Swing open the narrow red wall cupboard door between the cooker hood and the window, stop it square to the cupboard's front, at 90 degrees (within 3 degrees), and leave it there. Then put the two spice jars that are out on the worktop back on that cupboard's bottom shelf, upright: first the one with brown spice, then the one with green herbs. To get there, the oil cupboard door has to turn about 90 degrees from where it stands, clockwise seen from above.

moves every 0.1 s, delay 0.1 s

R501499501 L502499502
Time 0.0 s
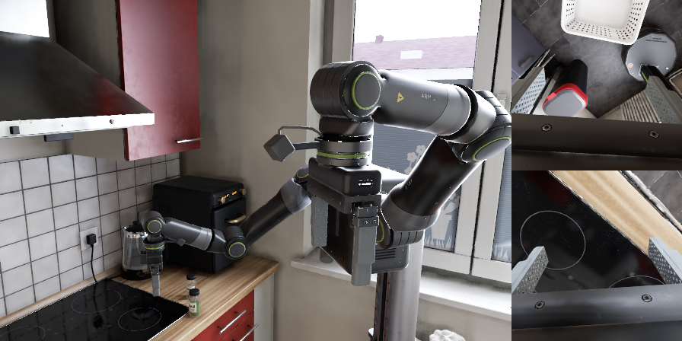C511 R419656548500600500525500403110e483627573 L527554370501600500476500597110e590512407

R499498503498500502500
R495496506495501506500
R490492511491502512500
R486488515486503517500
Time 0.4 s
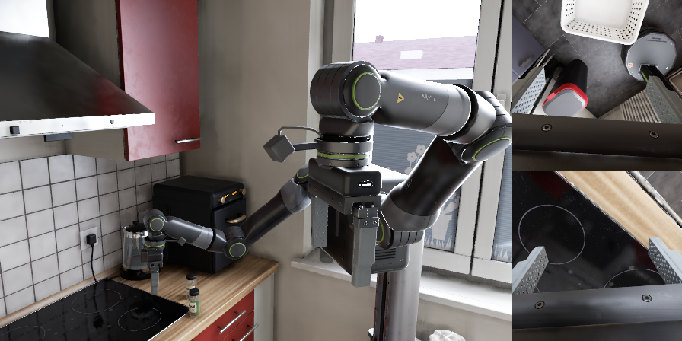C511 R417655549494600495524497403110e484628575 L527554369501600500476500597110e590512407

R485484518483503521500
R485481520482503523490
R487478520482503523500
R489476520482503523488
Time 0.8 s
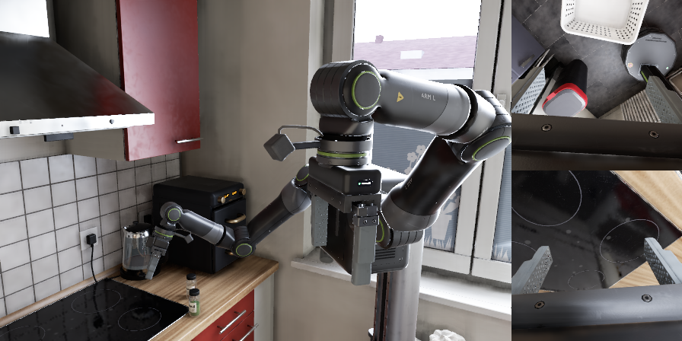C511 R410648557462588472523480405100e490634593 L528553370501600500476500597110e590512407

R491474521481503523500 L501500501
R494471522481503523487
R497469523481504523500
R499467524481504523489
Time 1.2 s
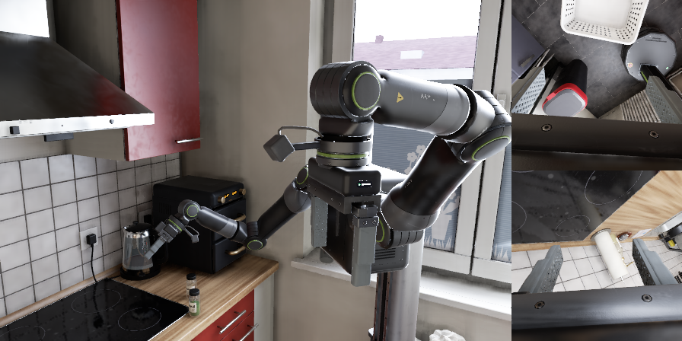C511 R407636565435560454529463412075e501636614 L527554370501600500476500597110e589512407

R501466526481504523500
R503464527481505523488
R505463528481506523500
R507462530481507523487
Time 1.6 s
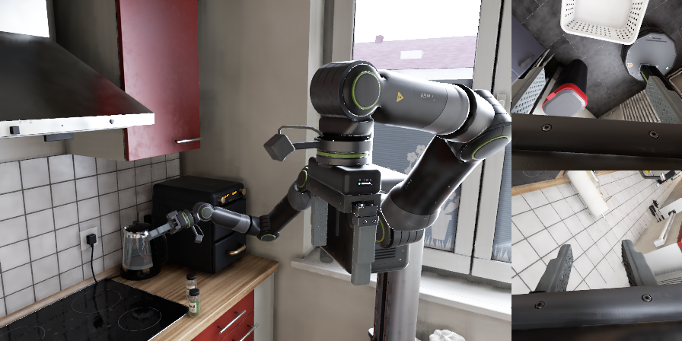C511 R407621576418520447538450422052e514635632 L527553370501600500476500597110e589512407

R510462532480507522500
R512461533480508522488
R515460534480509523500
R518458535480509523500
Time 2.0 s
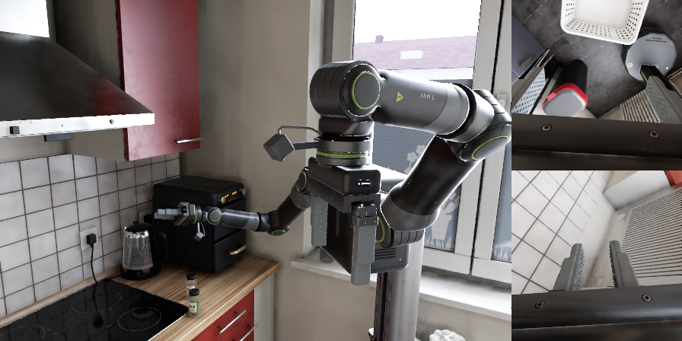C511 R411604590413477457548442434027e525632641 L527553370501600500476500597110e589511407

R521457537479510522500
R523457538479511522500
R524458539479511522500
R526459540479511522500
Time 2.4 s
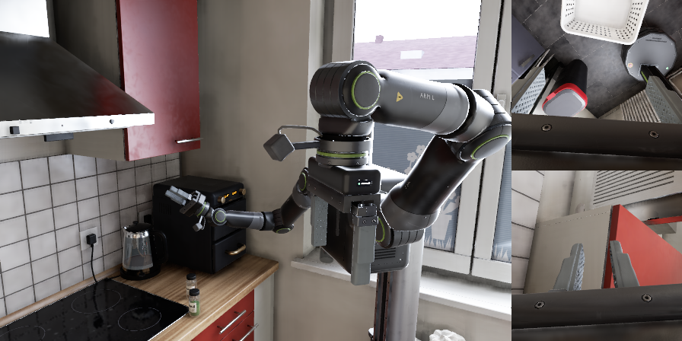C511 R420586606422440482558441445027e530631644 L527553370501600500476500597110e589511407

R528460541478512522500
R529461541478512522500
R528463539479512521500
R528467537481511520500
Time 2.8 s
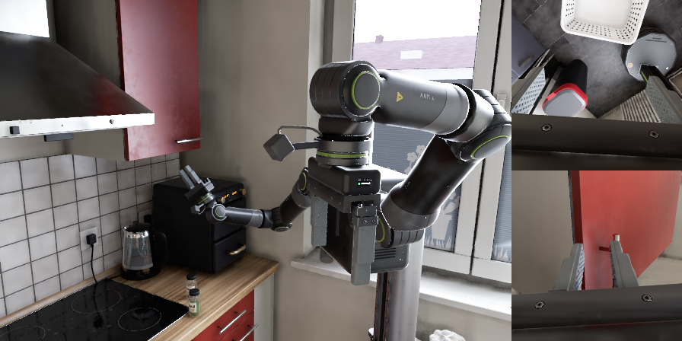C511 R432569623444418516568444453027e528629645 L527553370501600500476500597110e589511407

R523474530484509517500
R517482521489507512500
R510490512493504506500
R504496504497502502500
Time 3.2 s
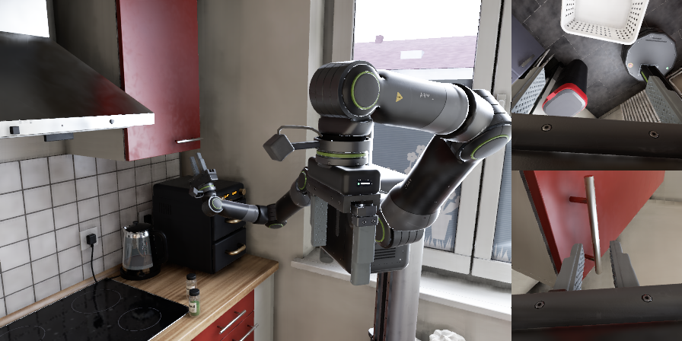C511 R440559635465415539574450456027e523626645 L527553370501600500476500597110e589511408

R502499501
hold
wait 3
R502499501
hold
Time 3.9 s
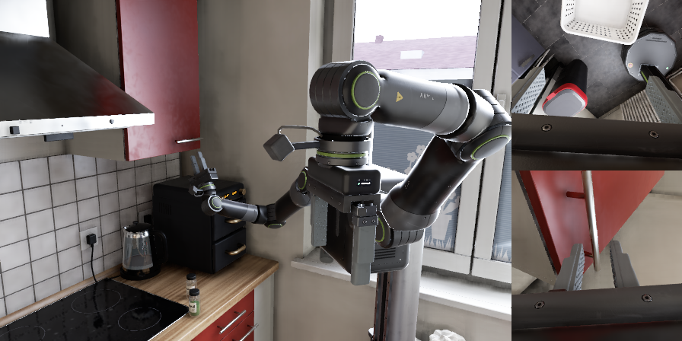C511 R441559635466415540574450456027e522626645 L527553370501600500476500597110e589511407

hold
R501498501
R497491505
R492484510
R489478513
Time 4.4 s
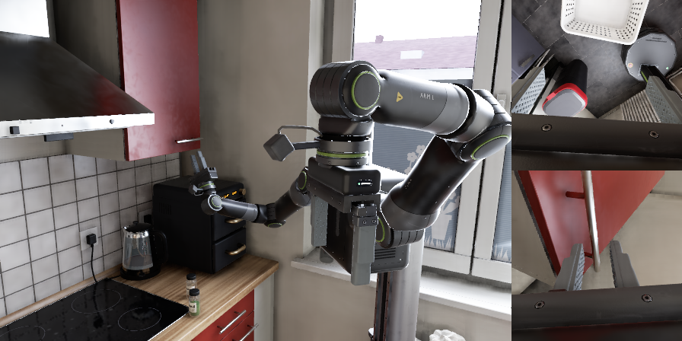C511 R440557636466415540574450456027e521624646 L527553370501600500476500597110e589511407

R488475514
R491476513
R494479510
R496482508
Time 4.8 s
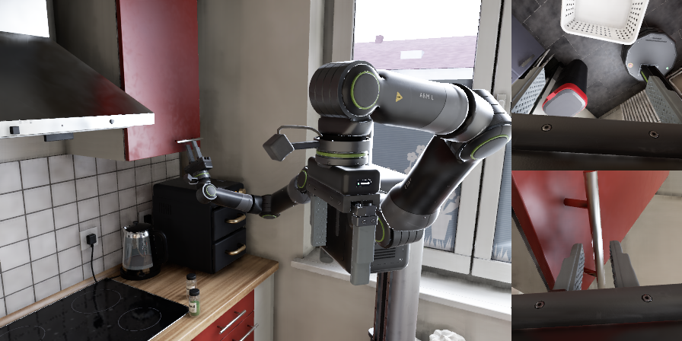C511 R435547642466415540574450455027e517616649 L527553370501600500476500597110e589511407

R497486507
R499492503
R501497501
hold
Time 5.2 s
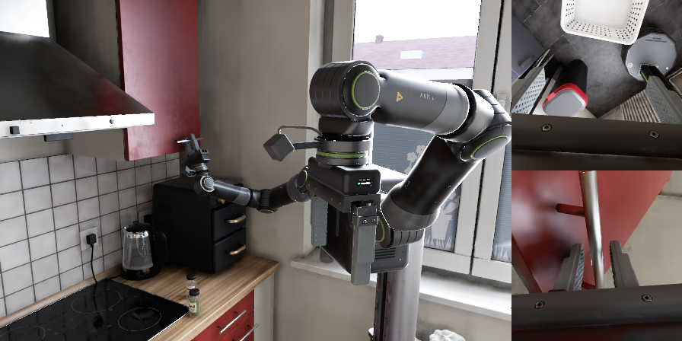C511 R433541644466415540574450456027e514611651 L527553370501600500476500597110e589511407

R502500500500500501473
hold
R502499500500500500500
hold
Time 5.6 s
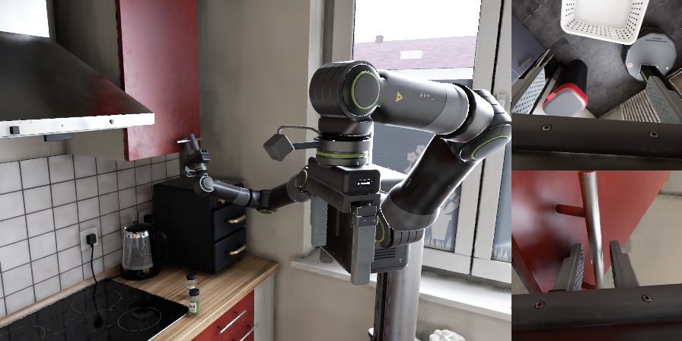C511 R433541644467415540575450456022e514612651 L527553370501600500476500597110e589511407

hold
hold
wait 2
R509500495500504500500
R517500488500508500500
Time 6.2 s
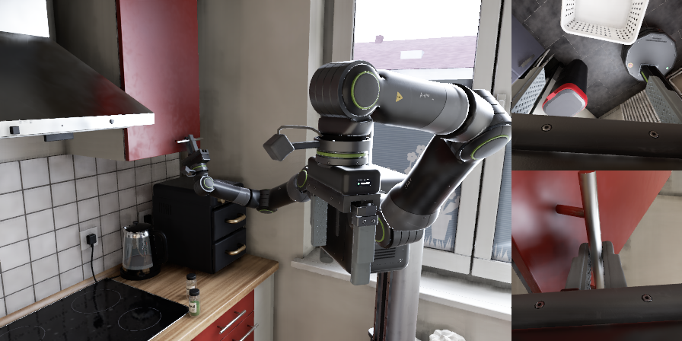C511 R433541644467415540574450455012e514611651 L527553370501600500476500597110e589511407

R526500479500513500500
R531500472500516500500
R532500467500517500500
R529500465500517500500
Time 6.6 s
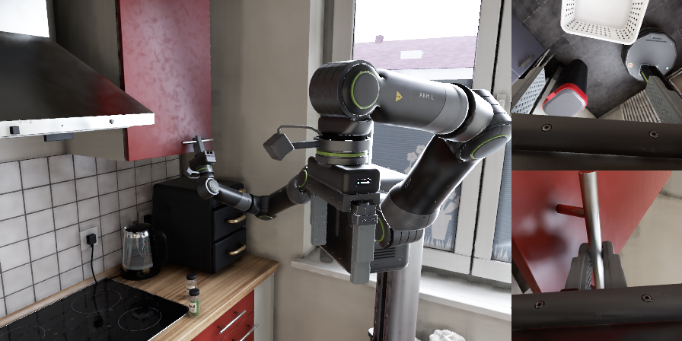C511 R444541634476415546563450441012e513617647 L527553370501600500476500597110e589511407

R526500464500517500500
R523500464500517501500
R520500462500517501500
R518500461500517500500
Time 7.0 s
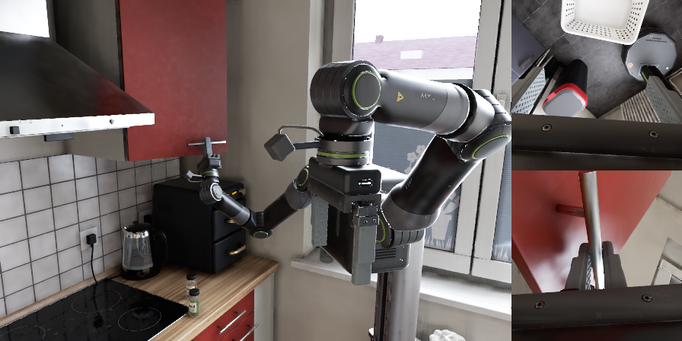C511 R455541618489415551546450426012e507631630 L527553370501600500476500597110e589511408

R515500459500517500500
R512500459500517500500
R509500459500516500500
R506500458500516500500
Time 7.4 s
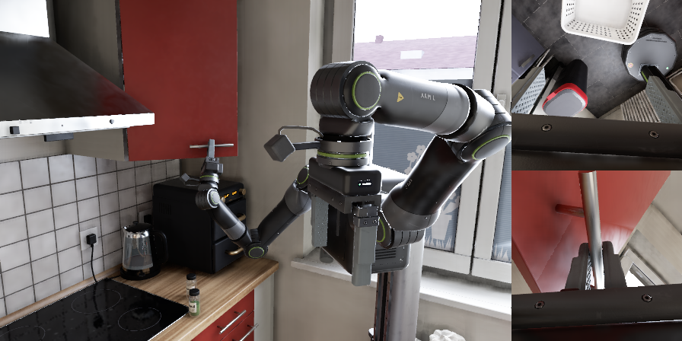C511 R461541600503414552525451417012e501641604 L528554370501600500476500597110e589511408

R503500458500516500500
R500500458499517499500
R496500459499517499500
R494500459500516499500
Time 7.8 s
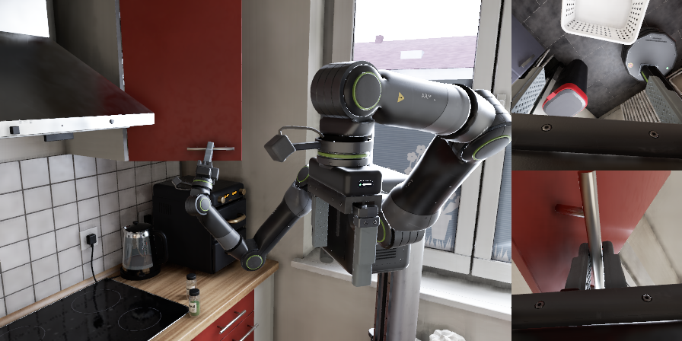C511 R462541581517415549502450413012e498642581 L528554369501600500476500597110e589511408

R491500459500516499500
R488500460500517500500
R485500461500517500500
R482500462500516499500
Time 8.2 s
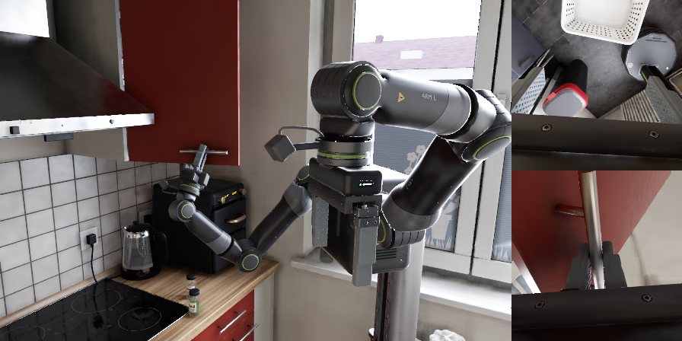C511 R459541562529415543479450416012e493636566 L528554369501600500476500597110e589511408

R480500464500516499500
R480499468500515499500
R483499477500511499500
R488499487500506499515
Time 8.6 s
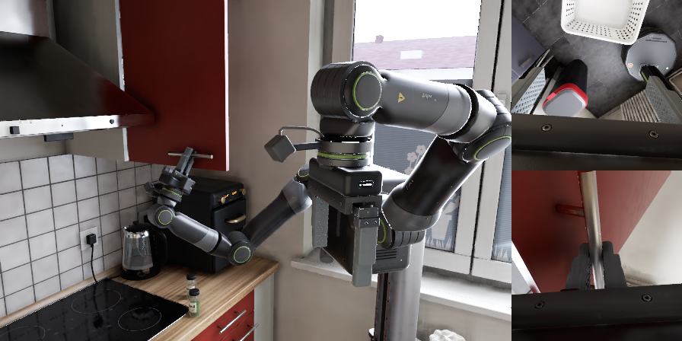C511 R452541548538415536461450422012e486626558 L528554369501600500476500597110e589511408

R494499496499502500514
R498499502499500500500
R500499503
hold
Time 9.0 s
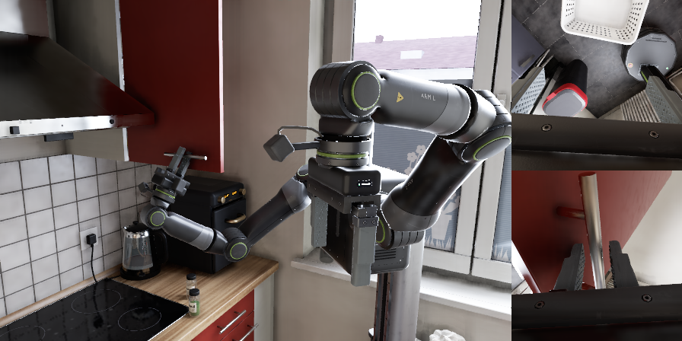C511 R448541544540415533456450426027e484622557 L527554370501600500476500597110e589511408

hold
hold
R502500501
hold
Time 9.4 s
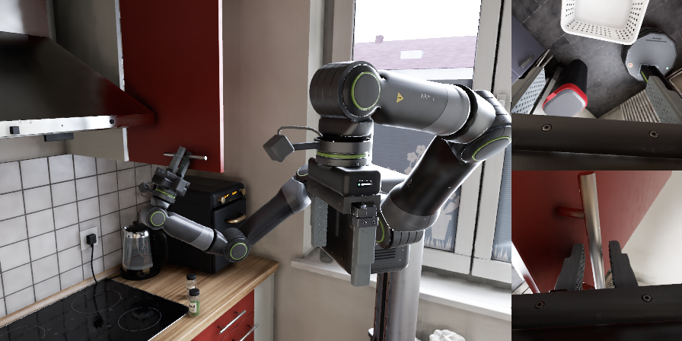C511 R448541543540415534456450425026e484622556 L527554369501600500476500597110e590512407

hold
hold
hold
hold
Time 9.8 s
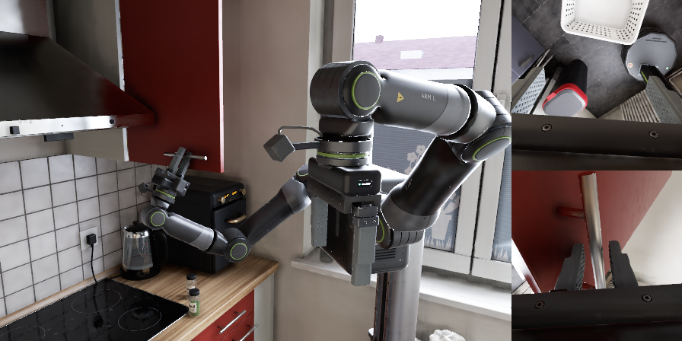C511 R448542543540415534456450425026e484622556 L527554370501600500476500597110e590512407

R502499503
hold
hold
R501499503
hold
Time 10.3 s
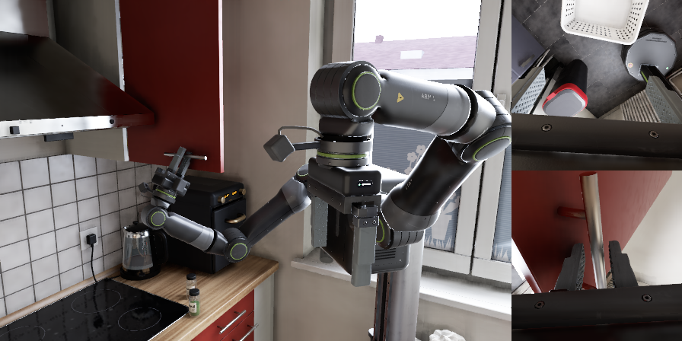C511 R448541544540415534456450425026e484622556 L527554369501600500476500597110e590512407

R501501502
R498507499
R494515495
R491523492501501499500
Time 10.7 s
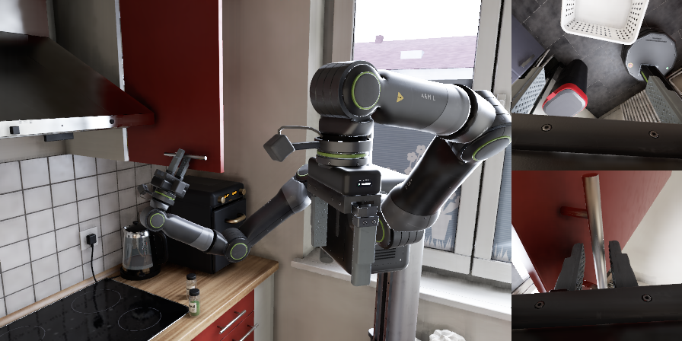C511 R447544543540415534456450425026e484622556 L527554370501600500476500597110e590512407

R489527490503502498500
R489528491508508494500
R491527493514514489500
R493531498517517487500
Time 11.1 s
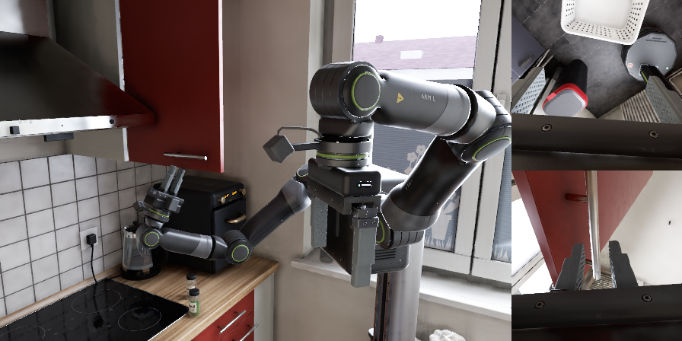C511 R442556538536409522446461425026e485624556 L527554369501600500476500597110e590511407

R496534502518518487500
R499537506519519487500
R501539509519519488510
R502540512519519488500
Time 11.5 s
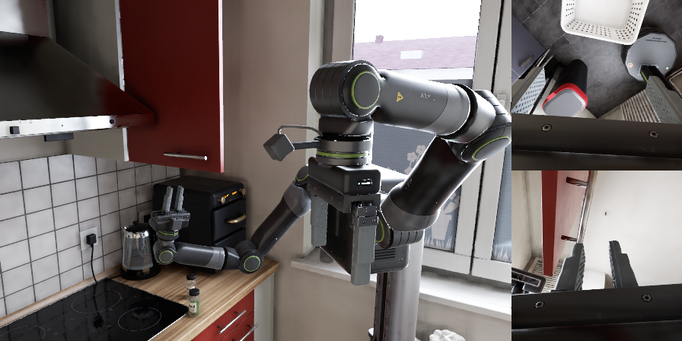C511 R440571539518402488422493438026e495639570 L527553370501600500476500597110e590512407

R503540514519520488520
R504541517519520489500
R505542518519519489531
R506542519519519488500
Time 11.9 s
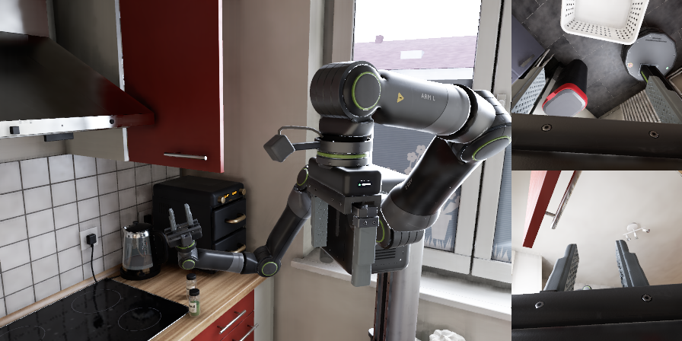C511 R441589545493410458409523466047e512651587 L527554370501600500476500597110e589512407

R507542520519519488514
R507543521519518489500
R507543521519518489510
R507543522519519489500
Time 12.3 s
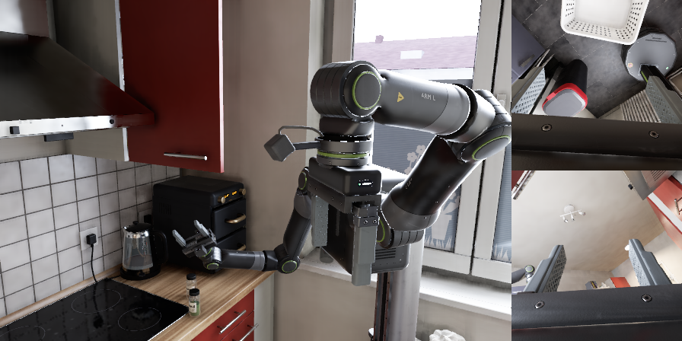C511 R444609553463429440410544503075e532656604 L528554370501600500476500597110e589512407

R508543524519519489506
R509543525519518488500
R510543527519518488500
R510543529519519489500
